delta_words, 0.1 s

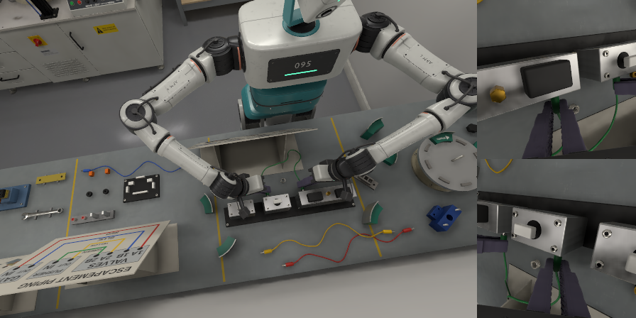R 50 835 209, 51 85 15, -84 53 -12, 11. L 191 838 230, -43 90 1, -89 -43 -13, 11. Base. Camera 894, -6 93 37, 100 6 0

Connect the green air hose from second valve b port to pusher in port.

R right 2 near 12 tipaway 0 close 11 L right 1 near 13 tipaway 0 close 11 B500500500
